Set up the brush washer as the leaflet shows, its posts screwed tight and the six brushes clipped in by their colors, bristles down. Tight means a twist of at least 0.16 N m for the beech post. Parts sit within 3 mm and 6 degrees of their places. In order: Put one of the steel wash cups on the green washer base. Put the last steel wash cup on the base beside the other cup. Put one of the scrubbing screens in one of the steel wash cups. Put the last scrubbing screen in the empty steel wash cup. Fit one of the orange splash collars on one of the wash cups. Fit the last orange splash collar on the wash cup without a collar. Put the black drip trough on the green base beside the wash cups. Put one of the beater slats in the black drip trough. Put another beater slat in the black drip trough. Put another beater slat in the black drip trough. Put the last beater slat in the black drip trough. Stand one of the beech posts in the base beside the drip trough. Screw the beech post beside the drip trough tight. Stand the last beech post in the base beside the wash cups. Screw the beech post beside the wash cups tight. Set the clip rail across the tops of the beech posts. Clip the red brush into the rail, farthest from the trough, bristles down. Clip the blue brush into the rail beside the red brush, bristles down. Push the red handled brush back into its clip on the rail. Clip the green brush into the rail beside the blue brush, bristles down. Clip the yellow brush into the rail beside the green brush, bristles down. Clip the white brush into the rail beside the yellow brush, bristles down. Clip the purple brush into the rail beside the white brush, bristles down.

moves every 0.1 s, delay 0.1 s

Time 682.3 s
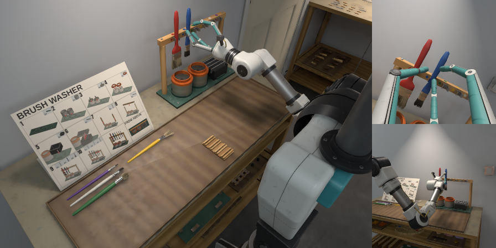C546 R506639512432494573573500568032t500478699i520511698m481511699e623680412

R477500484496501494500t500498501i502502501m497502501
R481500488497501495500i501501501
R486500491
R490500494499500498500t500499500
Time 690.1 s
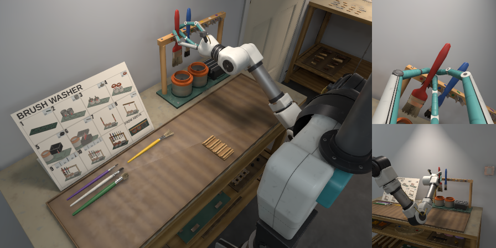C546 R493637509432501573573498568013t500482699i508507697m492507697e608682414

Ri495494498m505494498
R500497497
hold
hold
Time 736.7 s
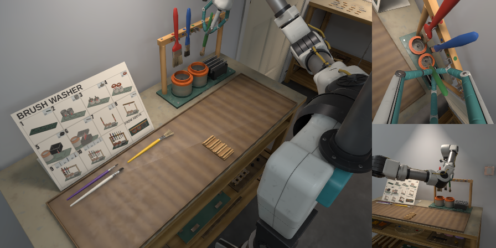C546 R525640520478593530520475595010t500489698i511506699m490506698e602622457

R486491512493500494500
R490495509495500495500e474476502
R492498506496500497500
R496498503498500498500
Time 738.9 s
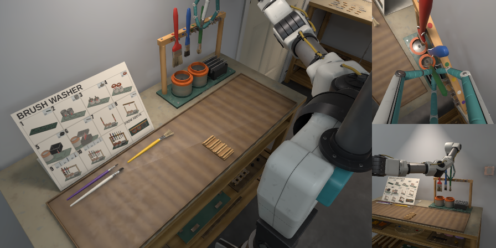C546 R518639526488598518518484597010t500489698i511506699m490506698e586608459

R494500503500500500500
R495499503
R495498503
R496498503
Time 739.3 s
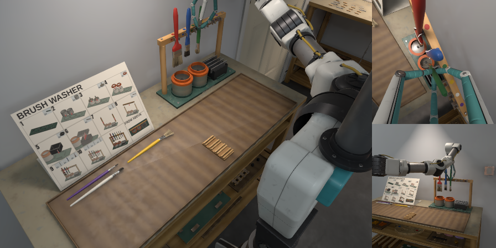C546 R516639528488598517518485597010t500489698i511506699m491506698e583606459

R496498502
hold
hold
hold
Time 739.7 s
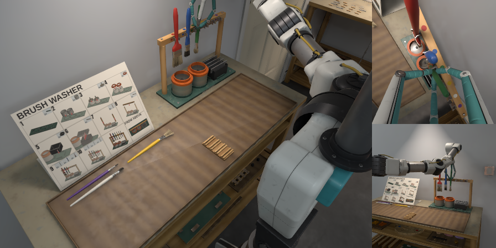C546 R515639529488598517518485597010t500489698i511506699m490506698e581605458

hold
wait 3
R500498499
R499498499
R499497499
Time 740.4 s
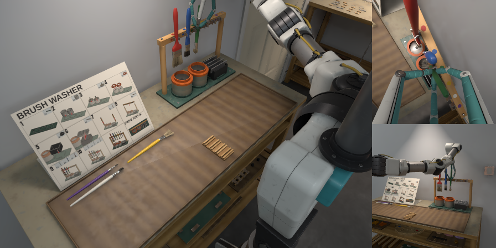C546 R515639529488598518518485597010t500489698i511506699m490506698e581605458

R499497499t500505499i488495496m509496497
R499498499
hold
hold
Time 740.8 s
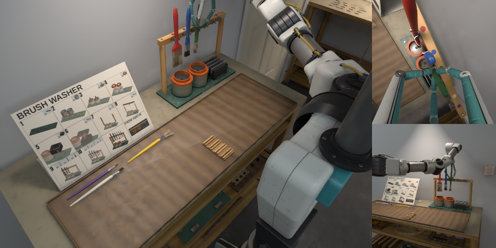C546 R515639529488598517518485597010t500489698i510506699m490505699e581604458

R499498499
hold
R499498499
R499498499t500506498i490495496m510497497
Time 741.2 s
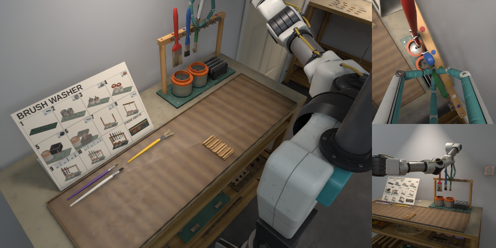C546 R514639530488598517518485597010t500488699i510506699m490505699e580604458

hold
R500499498
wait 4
Ri491494496m511498496
Rt500505498i492495496m510498497
Rt500503499i494495497m508499498
R500498498t500502500i495496498m506500499
Rt500501500i495497498m505501499
Ri496498498m504501499
Rt500501500i497498499
Rm504501499
hold
Ri497498499m503500499
hold
Ri498498499
hold
hold
Rt500501500i499499500m502500500
Rt500501500i499500500m501500500
Rt500499500i501501500m499501500
Rt500498500i501501500m498501500
Rt500497500i502501500
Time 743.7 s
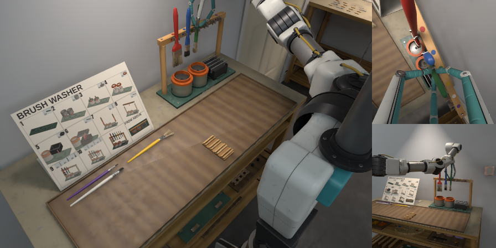C546 R514639530488598518518485597014t500487699i511506699m488507699e580604458

Rt500497500i503501500m498501500
Rt500492500i507504500m493504500
Ri507504500
Rt500495500
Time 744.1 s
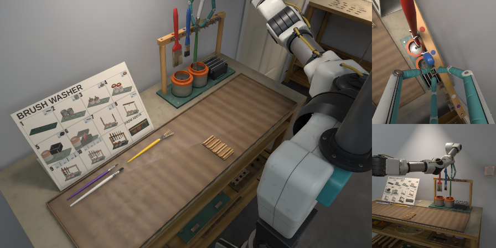C546 R514639530488598518518485597026t500480699i517509699m483509699e580604458

Rt500498500
hold
hold
hold
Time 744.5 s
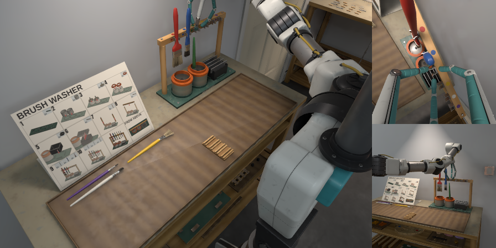C546 R514639530488598518518485597033t500477699i520511699m480511699e580604458

hold
hold
hold
hold
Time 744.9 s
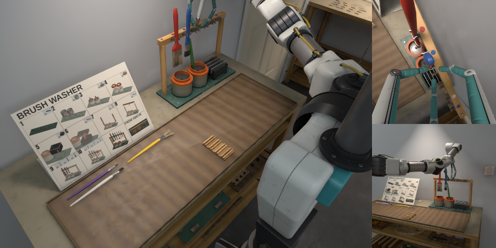C546 R514639530488598518518485597033t500477699i520511699m480511699e580604458

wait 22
R502498497
R505497495500500501500
R511496493501501503500
R516496490502502505500
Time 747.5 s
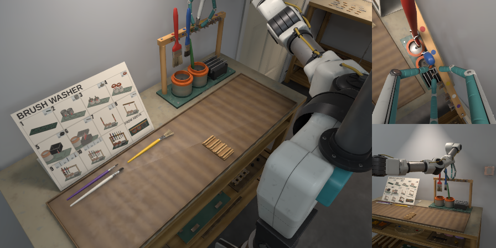C546 R515639529488598518518485597033t500477699i520511699m480511699e581604458

R522498486504504508500
R525501482505505511500
R527506479506506514500
R527511476507506516500
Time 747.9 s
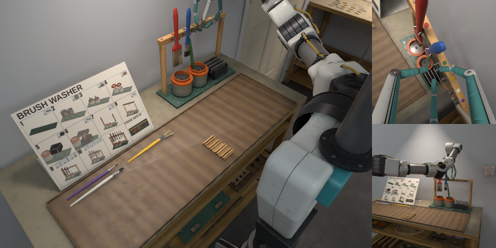C546 R520638526482596522523483596033t500477699i520511699m480511699e593611459

R524518474507507517500
R520522474507507518500e573533476
R515526475507507519500
R511528477507507519500
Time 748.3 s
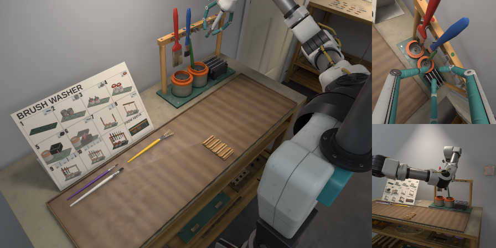C546 R527644520467589532534480592033t500477699i520511699m480511699e616622454

R507530480507507519500
R502531482508507518500
R498532486508507518500
R494533490508507518500
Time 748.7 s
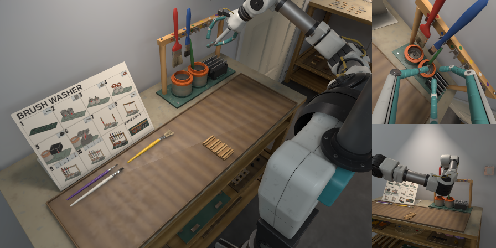C546 R529653515453577542545480587033t500477699i520511699m480511699e638627445

R491534495508507519500
R488535500508507518500
R485533505507506517500
R483530509506505515500e495541486
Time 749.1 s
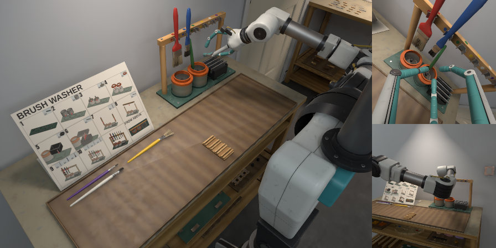C546 R526664514443563552556483581033t500477699i520511699m480511699e648628438

R483524510505504511500
R484518509504503507500
R487512507
R489507505
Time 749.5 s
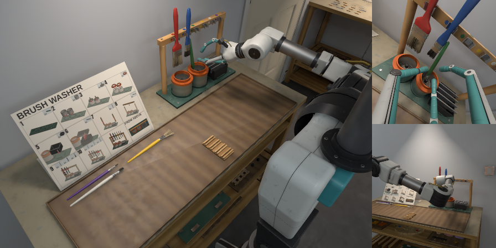C546 R520672518437551559562487578033t500477699i520511699m480511699e645641434

R493504503
R496501501
hold
hold
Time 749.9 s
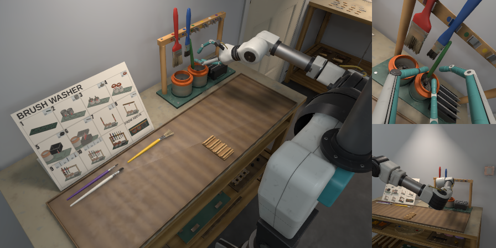C546 R517674519437550559563487577033t500477699i520511699m480511699e642644434

hold
R499500500501500501500t500497500i503502500m497502500
R499501502503499502500
R497503504505499503500
R496504505507498504500
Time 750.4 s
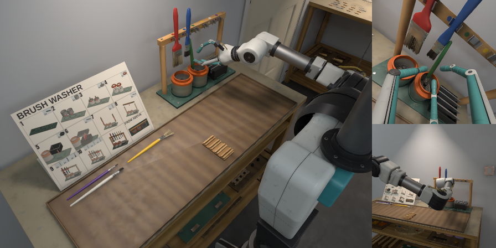C546 R517675520436548560562487577039t500474699i523513699m478513699e642645434

R493505507507498504500
R490505508507498504500
R489505509506499504500
R489505509505499503500
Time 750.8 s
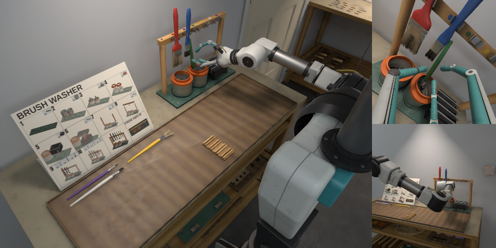C546 R514676523433541562561484577040t500474699i523513699m477513699e641647433

R490503508
R490502507
R492502504
R494501503
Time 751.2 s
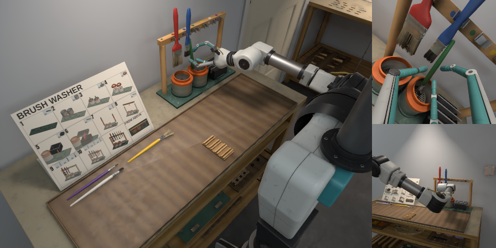C546 R511678527432538563561483577040t500474699i523513699m477513699e637650434

hold
R497499500
hold
hold
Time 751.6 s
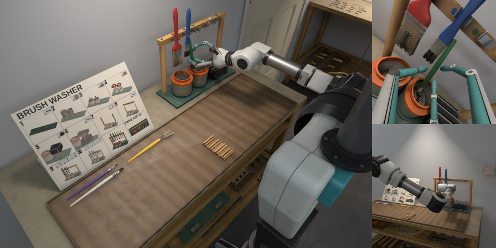C546 R510678528432538563561483577040t500474699i523513699m477513699e636651434

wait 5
R499498497
hold
hold
hold
R501499498500500501500t500503500i498499500m502499500
R501499498499501502500t500505500i496498500m504498500
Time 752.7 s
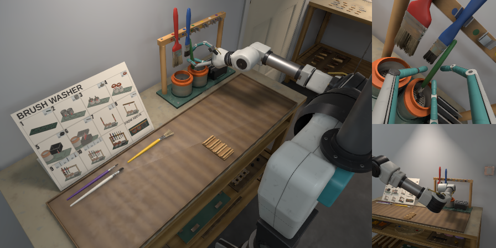C546 R510678528432538563561482577040t500474699i523513699m477513699e635651434

R501499499498501502500
R500498498498501502500t500505500i496498500m504498500
Rt500504500i496498500m504498500
Rt500501500i499499500m501499500
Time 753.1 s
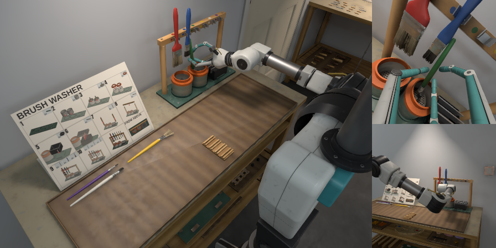C546 R510679528432537563562485577030t500479699i519511699m481511699e635651434

Rt500504499i495497499m506497499
Rt500502500i499499500m502499500
R500498498t500504500i497498500m503498500
Rt500501499i498499499m502498499
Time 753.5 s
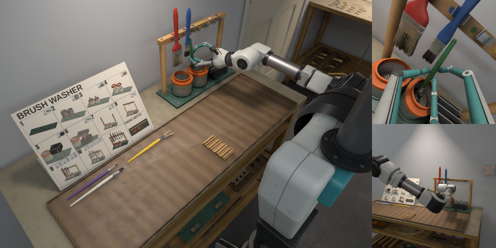C546 R510679528432537563562486577021t500483699i515508699m486509699e635651434

Rt500502499i497498499m504497498
Rt500504499i496498499m506496498
Rm504497499
hold
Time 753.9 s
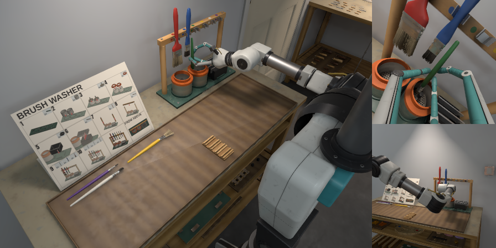C546 R510679528432537563562486577017t500484699i512507698m488508698e635651434

Rm501497500
hold
Ri499498499m502496499
hold
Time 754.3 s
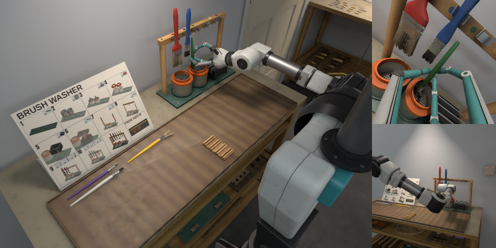C546 R510679528432537563562486577016t500484699i511507698m488509699e635651434

hold
R500498499
R501498500
R504497502500501500500
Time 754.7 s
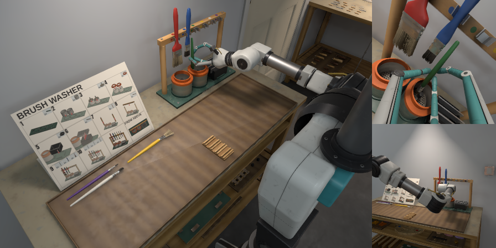C546 R510679528432537563562486577016t500484699i511507698m488508699e635651434

R506497503499502500500
R508497504499503501500
R510497505498503501500
R511498504498503502500
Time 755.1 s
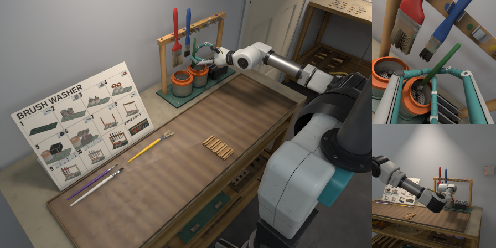C546 R512678529433538563564486576015t500484699i511506698m488508699e636651434

R511498503498504502500t500504499m501497500
R512498500498505503500
R512498498497505503500i500498500
R512498495497505503500
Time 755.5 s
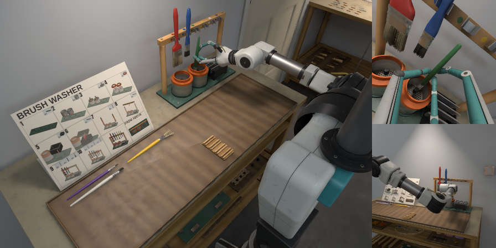C546 R515678531434538565567490574015t500485699i511506698m488508699e637651433

R512499493497505502500
R511498490
R510498489500504500500
R508498487500504499500
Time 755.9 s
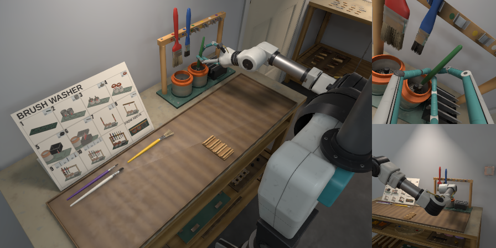C546 R519678530437538567571494570016t500485699i511506698m488508699e639653430

R506498485500504499500
R506499485500504498500
R506499485499504498500
R507499485498504498500i498500500m502495498
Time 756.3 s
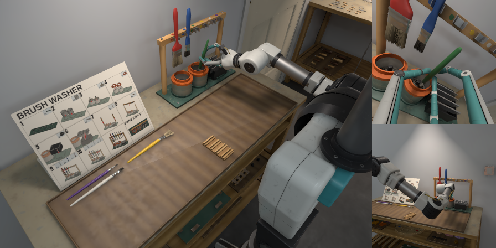C546 R522678526440539570574493567015t500485699i511505698m488508699e641657426

R506500485497504498500
R506500487496504498500
R505500489494505497500
R504501492493505497500
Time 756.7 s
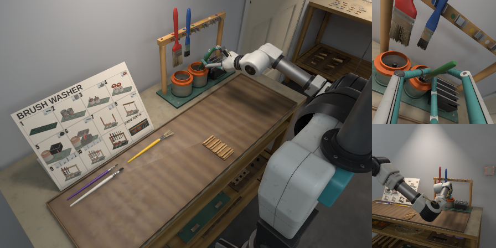C546 R525679522444542571576493564014t500485699i510505698m487507699e641660423

R503502494493505497500
R501503494493504497500
R501503495493503496500t500502499m503497499
R500504496492501496500
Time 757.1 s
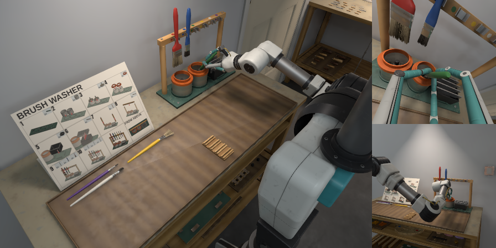C546 R526680520449549571579496561014t500485699i510505698m487507699e640661423

R500506497492501495500
R500506498493500495500t500504499m503497499
R499505498494500496500
R499504499495500496500
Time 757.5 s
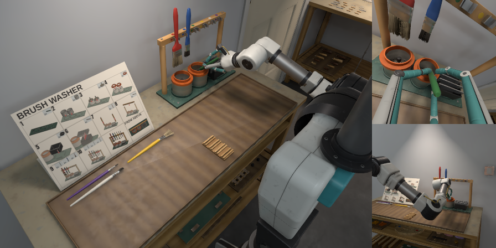C546 R527683519453557567580497560013t500485699i510505698m488507699e638659426

R499504499
hold
R499502499499500499500
hold
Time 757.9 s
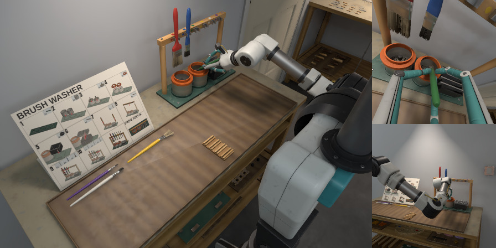C546 R526684519455562564580497560012t500486699i510505698m489508698e636658428

hold
hold
R500501498t500501500m500498500
R499501497t500499500m500499500
R500500496501499499500i501501500m499500500
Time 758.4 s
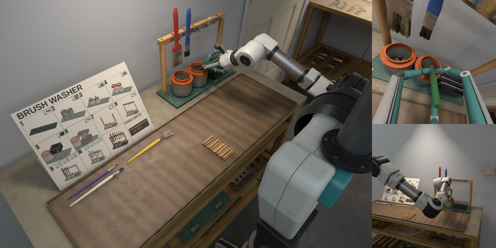C546 R526684519455562564580497560013t500486699i510505698m489508698e636658429

R500499496502498498500t500499500i502501500m498501500
R500497495504496496500t500498500i502501500m497501500
R501496495506493493500t500497500i502501500m497502500
R502495494509490490500t500497500i503502500m497502500
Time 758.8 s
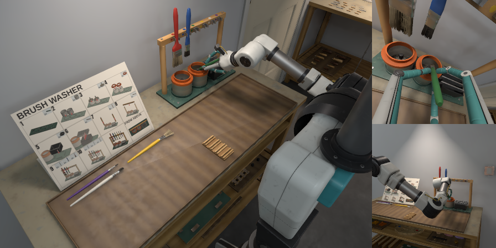C546 R526685518455562564579494561017t500484699i512506698m487509699e637657428

R503495494511488488500e513484504
R503495494512486486500t500498500i504503500m497501500
R502494495513485485500t500498500i504502501
R502494495514484484500i503502501m497500500
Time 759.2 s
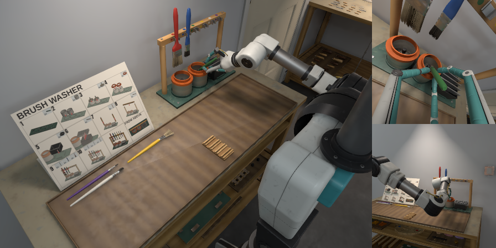C546 R527684517454560565570478568024t500481699i515509698m484511699e640653430

R502495495514484484500t500499501i502501501m498500501
R502496496514485484500
R501497497513486485500
R501498498511488487500
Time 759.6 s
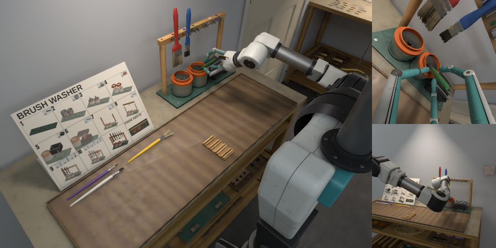C546 R528682517453558567551456574030t500479700i518510699m481511699e644645432

R501498497508490490500
R501497498505493494500
hold
hold
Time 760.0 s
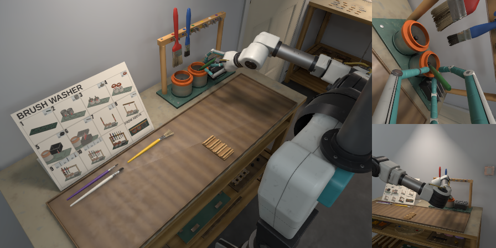C546 R529682517453557567536443574030t500479700i518510699m481511700e646640434

hold
hold
hold
hold
R500499499
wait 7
R499498499500500499500
R498497500499501499500
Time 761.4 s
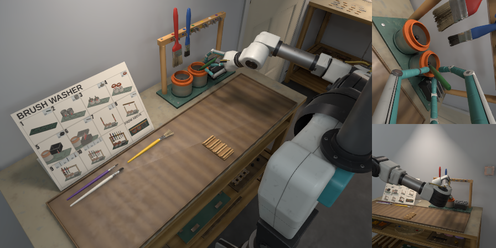C546 R529682517452557567535442574030t500479700i518510699m481511700e646639434

R498496501
R498497501498501499500t500504500i498499501m503498500
R499497501t500503499i497499499m503498499
R499497500499500499500t500508497i492495497m509495497
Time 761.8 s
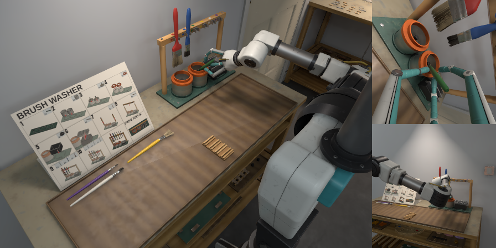C546 R528681518453558567535443574029t500480700i518510699m482511700e645640435

R499498500t500501500i499499500m501500500
Rt500504499i496497499m504498499
Rt500497502i502502502m497501502
Rt500502499i497498499m503498499
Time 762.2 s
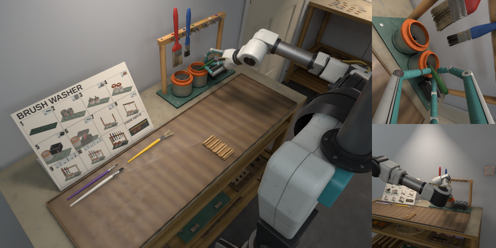C546 R528681518454559566534443575018t500484699i514508698m486508698e644640435

Rt500499501i501501501m499500501
Rt500502500i498499500m502499500
Rt500505499i494496498m506497498
Rt500503501i498499501m502499501
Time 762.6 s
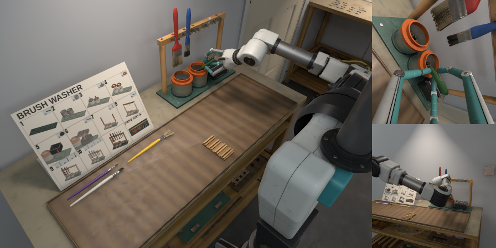C546 R528681518454559566534443575016t500485699i512507699m488507699e644640435

Rt500502499i498499499m503498499
Rt500506498i493496498m508496498
Rt500507497i490494496m510494496
Rt500507498
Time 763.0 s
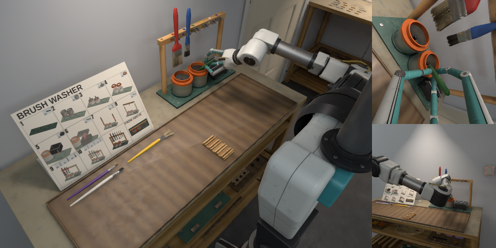C546 R528681518454559566534443575011t500488698i510506698m490506699e644640435

Rt500507498
hold
hold
Rm510495496
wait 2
